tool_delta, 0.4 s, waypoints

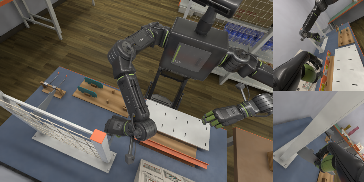R -30 653 202, -3 99 15, -96 -7 27, 0, tips 16 39 124, 25 52 126, 9 51 126, -10 43 56, -22 42 51. L 399 590 254, -27 96 -5, 94 28 19, 11, tips 15 -34 124, 24 -59 125, 6 -60 125, -10 -40 66, -22 -39 59. Base. Camera 1632, 9 83 56, 99 -11 0

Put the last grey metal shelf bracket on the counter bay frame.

R501500503500500500500t503523490i497490496m496488493r500500500l500500500 L500500500500500500501t500500500i500500500m500500500r500500500l500501500 B500500500
